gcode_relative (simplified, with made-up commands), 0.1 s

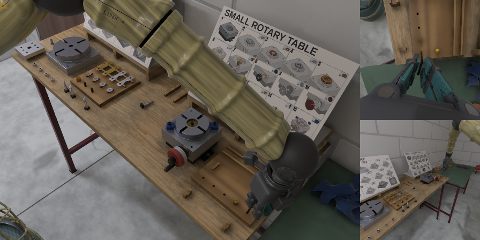R 604 -829 958, 6 15 -99, 89 -45 -1, 14. Base. Camera 181 -946 1650, 53 45 -71, 65 -76 0

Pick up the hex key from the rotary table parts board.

G91 G1 X0.5 Y0.3 Z-2.0
